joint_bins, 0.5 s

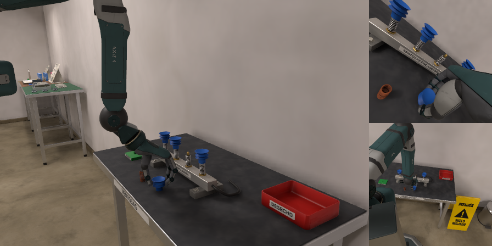R joints 38 69 117 -43 0, 421 -260 31, 0 0 -100, 79 -61 0, 35, tips 15 20 125, 21 70 126, 4 70 126. Torso joints 867. Base. Camera -180 -852 415, 76 61 -24, 62 -79 -4

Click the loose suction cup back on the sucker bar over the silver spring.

128 118 135 131 128 42 130 149 122 127 114 124 128 122 126 128 128 128 128
